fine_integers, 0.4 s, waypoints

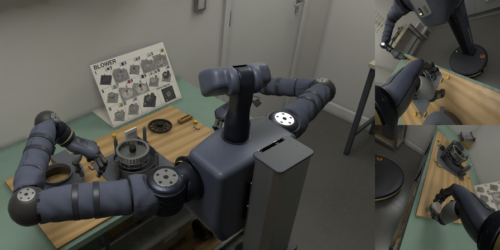R 434 -349 66, 0 0 -100, 19 98 0, 24, tips 15 28 124, 23 66 125, 6 67 125, -10 40 60, -21 40 54. L 408 285 185, 0 0 -100, 53 85 0, 40, tips 15 -19 124, 24 -74 125, 6 -75 125, -10 -41 66, -22 -39 60. Base. Camera -538 649 1050, 64 -52 -57, -62 -79 2
43375,-34857,6590,-2975,-31243,-29,2362,1546,2768,12380,2324,6588,12469,572,6672,12459,-1016,4016,5977,-2142,3984,5424,40778,28542,18476,-8628,-30189,16,3988,1488,-1940,12426,2353,-7396,12516,639,-7460,12534,-994,-4053,6572,-2155,-3883,5973,0,0,0

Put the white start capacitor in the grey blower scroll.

43425,-34545,8763,-2973,-31244,-29,878,1615,3615,12199,2273,6149,12373,572,6072,12359,-1016,4116,5677,-2142,4084,5224,40778,28555,18472,-8628,-30189,18,3989,1497,-1947,12427,2352,-7408,12517,640,-7498,12531,-1003,-4094,6521,-2133,-3885,5978,1,-4,-1
